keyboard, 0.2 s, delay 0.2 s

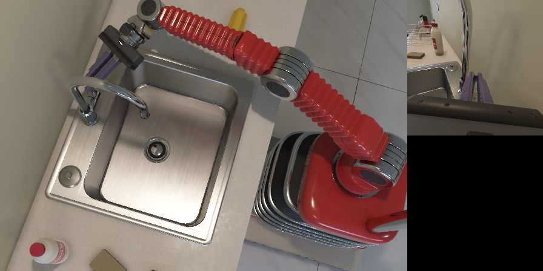R -266 1250 492, -69 34 -64, -68 2 74, 11. Camera 2299, 5 96 27, 100 -5 0

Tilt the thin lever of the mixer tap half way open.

> d8 f1 s2 i1 j5 x10
